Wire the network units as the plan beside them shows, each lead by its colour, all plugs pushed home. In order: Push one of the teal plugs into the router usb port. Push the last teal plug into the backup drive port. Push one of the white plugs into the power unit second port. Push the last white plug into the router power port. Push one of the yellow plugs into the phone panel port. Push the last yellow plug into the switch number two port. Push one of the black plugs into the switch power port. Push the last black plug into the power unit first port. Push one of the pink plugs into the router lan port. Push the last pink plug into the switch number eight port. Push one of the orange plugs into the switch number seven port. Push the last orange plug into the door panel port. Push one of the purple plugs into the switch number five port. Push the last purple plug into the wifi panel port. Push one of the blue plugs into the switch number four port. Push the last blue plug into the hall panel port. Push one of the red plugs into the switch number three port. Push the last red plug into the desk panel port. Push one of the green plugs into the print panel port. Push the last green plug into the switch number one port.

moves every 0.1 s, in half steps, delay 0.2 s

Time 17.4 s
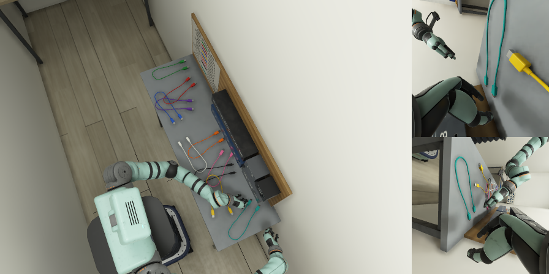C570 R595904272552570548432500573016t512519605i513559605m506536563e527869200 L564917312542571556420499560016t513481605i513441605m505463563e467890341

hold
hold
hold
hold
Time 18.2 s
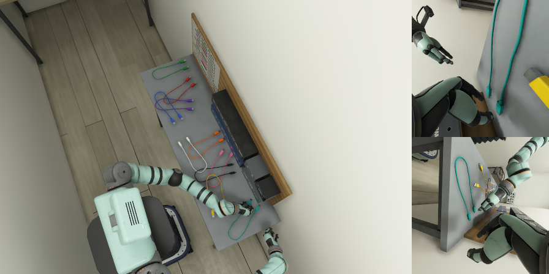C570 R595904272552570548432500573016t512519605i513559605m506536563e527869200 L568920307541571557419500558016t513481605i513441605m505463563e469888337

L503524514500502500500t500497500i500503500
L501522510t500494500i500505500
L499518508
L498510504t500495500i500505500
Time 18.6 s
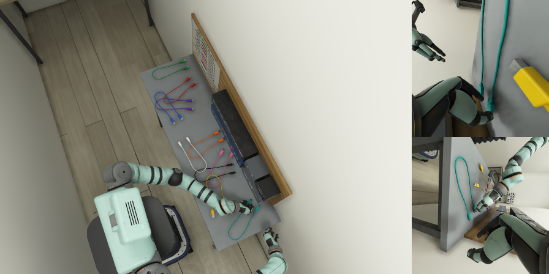C570 R595904272552570548432500573016t512519605i513559605m506536563e527869200 L569926310541571557419500559013t513478605i513443605m505463563e469889337

Lt500495500i500505500
Li500505500
Lt501495500i501506500
Lt501494498i501507498m500500499
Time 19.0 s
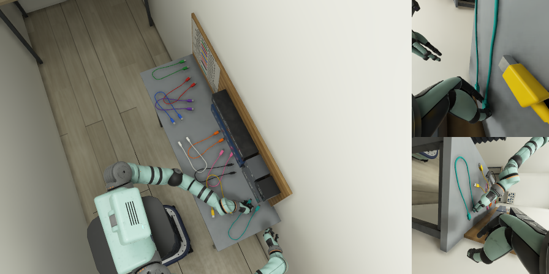C570 R595904272552570548432500573016t512519605i513559605m506536563e527869200 L569928310541571557419500559005t512473605i513447606m505463563e469889337

Lt502485494i503516494m500500498
Lt503476489i505524488m500500497
Lt502483493i503517493
Lt502485495i503515494m500500497
Lt501489497i502511496
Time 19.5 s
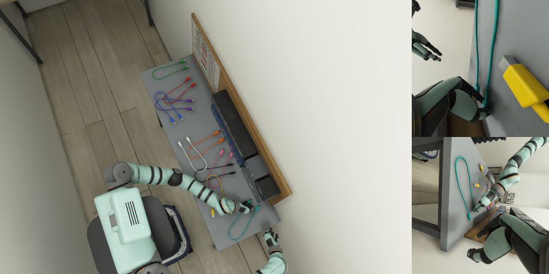C570 R595904272552570548432500573016t512519605i513559605m506536563e527869200 L569928310541571557419500559003t513472604i513449605m506463560e469889337

L496494502m500500497
L489482507500498500500t501486495i502514495
L477468514500496500500t501488496i501511496m500500497
L455474527500492498500t502487496i502512496
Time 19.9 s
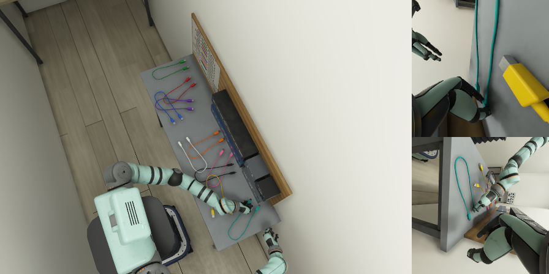C570 R595904272552570548432500573016t512519605i513559605m506536563e527869200 L569927311541571557419500559004t513473604i513449605m506463557e468889338

L438486541500486498500t502484494i503515494m500500498e460536538
L438492543500486500500t502482493i503517493m500500498
L449496533500488500500t502479492i503520492
L470498519t503477491i504522490m500499498
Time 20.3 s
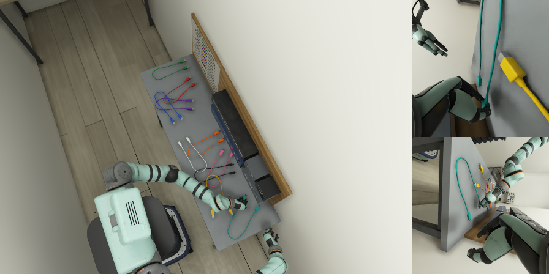C570 R595904272552570548432500573016t512519605i513559605m506536563e527869200 L559923317538571559415501553003t513472604i514449605m506463555e460896346

L489498507t503475489i504524488
Lt503478491i502522490
Lt502486495i502514495
Lt502489496i501510496
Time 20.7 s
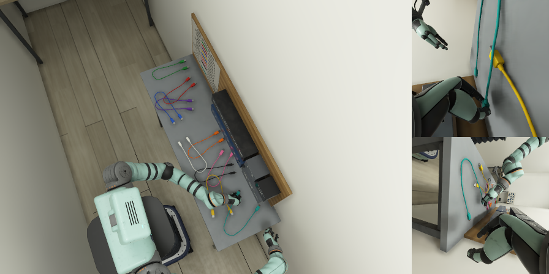C570 R595904272552570548432500573016t512519605i513559605m506536563e527869200 L554923321535571561413501549003t512472604i513449605m506462553e457898347

hold
R494498505 Li502511496
R484506522500496500500
R470518541500490500500
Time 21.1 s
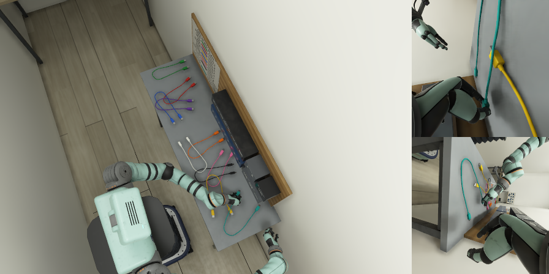C570 R595904272552570548432500573016t512519605i513559605m506536563e527869200 L554923321535571561413501549004t513472604i513449605m506462553e457898347

R458528561500486500500
R449534576500484500500
R444536580498484500500
R446534576498484500500
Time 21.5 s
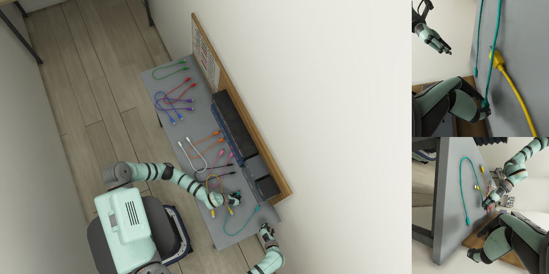C570 R589910282548570552426500568016t512519605i513559605m506536563e527874206 L554923321535571561413501549004t513472604i513449605m506462553e457898347

R454526563500486500500
R467518548500490500500e500506534
R481508526
hold
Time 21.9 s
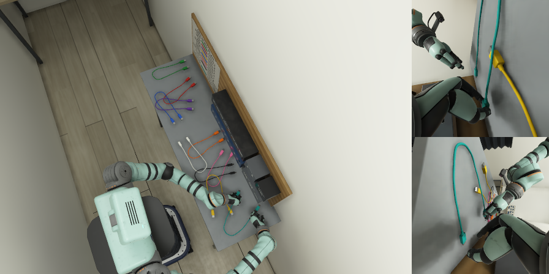C570 R579917298542571557419500559016t512519605i513559605m506536563e526877214 L554923321535571561413501549004t513472604i513449605m506462553e457898347

hold
hold
R503510506
R507524511
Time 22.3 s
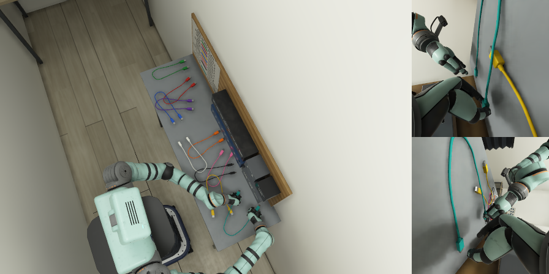C570 R577918300541571557419500558016t512519605i513559605m506536563e526877215 L554923321535571561413501549004t513472604i513449605m506462553e457898347

R505530514
R505528512t500504500i500497500
R505524508t500506500i500495500
R501518506i500495500
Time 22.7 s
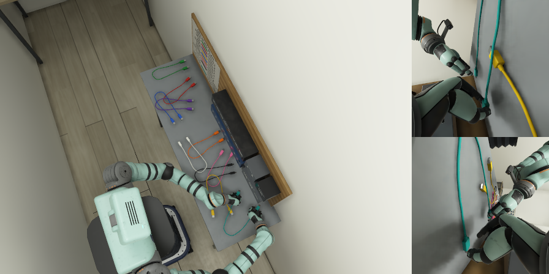C570 R579924302541571557419500558016t512519605i513559605m506536563e526879222 L554923321535571561413501549004t513472604i513449605m506462553e457898347

R498510504t500505500i500495500
Rt500505500i500495500
Rt501505500i501494500
Rt501505500i501493500
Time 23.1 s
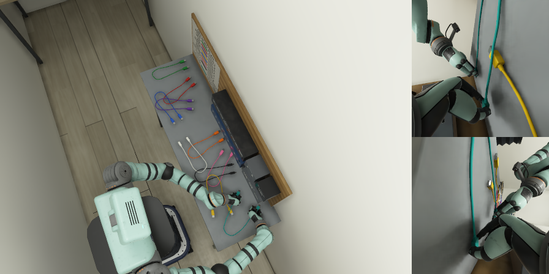C570 R580927303541571558419500558008t512525605i512555606m506536563e525880225 L553923321535571561413501549004t513472604i513449605m506462553e457898347

Rt501509497i502489496m500500499
Rt503519492i504480491m500500497
Rt503522490i505477489
Rt503522490i505476489m500500497
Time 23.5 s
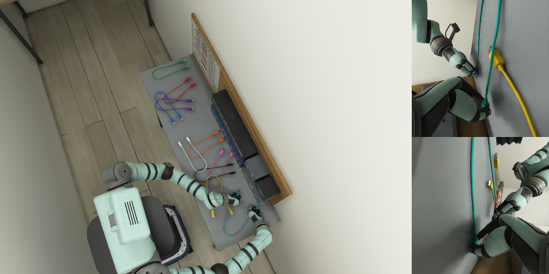C570 R580927303541571558419500558003t512529604i513552606m506537562e525880225 L553923321535571561413501549004t513472604i513449605m506462553e457898347

Rt503523490i505474488m500500497
hold
R498498498t503523489m500500497 L498492500
R495482494 L498470502
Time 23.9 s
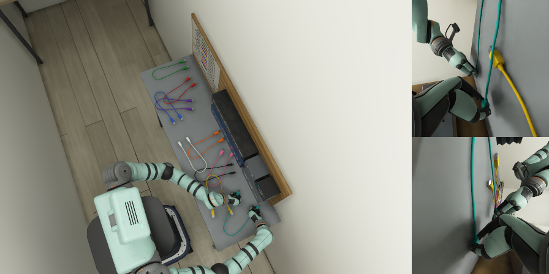C570 R580927303541571558419500558002t512530604i513552605m506537558e525880225 L553923321535571561413501549004t513472604i513449605m506462553e457898347

R491462491m500500497 L498440502
R471444477t502517493i503481492 L494414497500506500500e525464530
R452436463500502500500t502514495i503484494m500500498 L487402493502514500500t502488496i502513495e529452547
R446426463t502516494i503482493m500501498 L479424494502524500500t502485495i502515494e509466549
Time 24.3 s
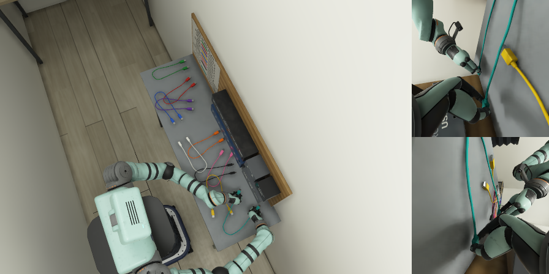C570 R578921301542571557419501559002t512529604i513552605m506537555e526879216 L553912321536571560414501551004t513472604i513449605m506462553e460895350

R453418473502502500500t502519492i504479491 L473456495500534500500t502483494i503518493
R464424478500514500500t503522491i505477490e500462438 L469474495500538498500t502480492i503520492
R470436479500526502500t503524489i505475488e498460440 L469482495500538498500t502478491i504522490
R471454477500532502500 L471484495500538500500t503475489i502524488
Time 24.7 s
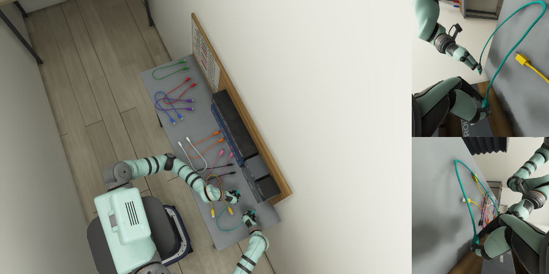C570 R568905294546571554423501564003t512529604i513552605m506538553e525873199 L549900319550570551428501569003t513472604i516449605m506462553e459890361

R473468475500534500500 L475484495500538500500t507477490i496523488
R473472475502536500500 L494492503498536500500t511477490
R473472477502536502500 L518500514498530500500i503523488
R476474478500534502500 L541508526500518500500
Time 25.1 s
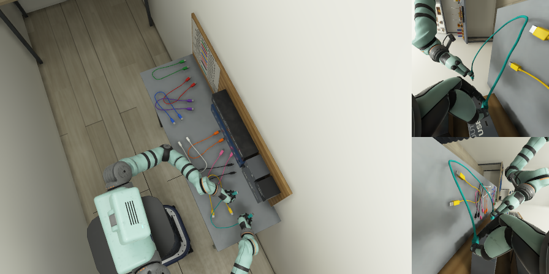C570 R563897288558571540442501582003t513529604i513551605m506538553e523865186 L545898317562570535450501587003t510472604i513450605m506462553e455885371

R476474478500534500500 L553514531t505474488i504522489
R476474478500536500500 L549510525
R473474477500536500500 L536504518
R475474476500536500500 L517500510
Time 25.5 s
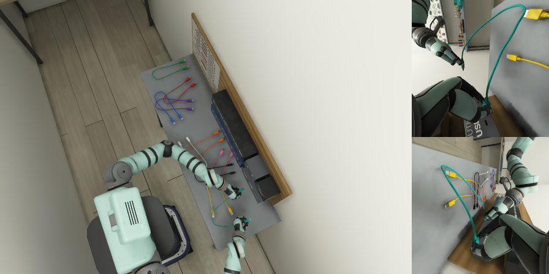C570 R558892282566571524466501594003t513529604i513551605m506538553e520862181 L556900323565570530457501590003t516472604i514450605m506462553e459880372

R476474478502534500500 L502498504500500498500t500478491i503520491
R480478482502528500500 L498496502t499486495i501513495
R485482488500522500500 Lt498489497i501510497
R491488493500512500500t502521492i504477490
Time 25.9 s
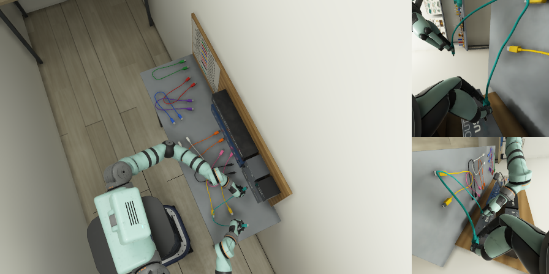C570 R554887277570571508490500599003t513529604i513551605m506538553e519863179 L558901324565569530457501590003t516472604i513450605m506462553e460879371

Rt502513496i503485495m500500499
Rt501510497i502488496
hold
hold
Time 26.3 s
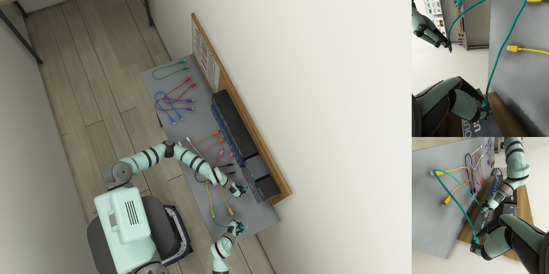C570 R553886276570571504495499600004t512528604i514551605m506538552e519863179 L558901324565569530457501590004t514472605i513449605m506462553e460879371

Rt502512496
hold
hold
hold
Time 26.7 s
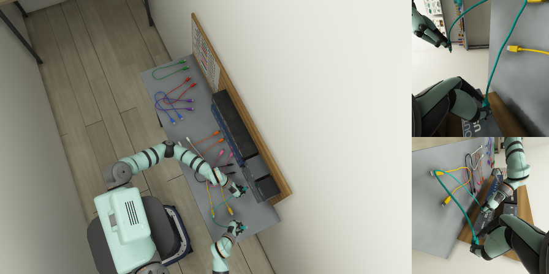C570 R553886276570571504495499600004t512528604i514551605m506538552e519863179 L558901324565569530457501590004t514472605i513449605m506462553e460879371

L500496502500506504500
L502494504503510508500
L502494504503510508500
R496498502500502500500 L505494506503510508500
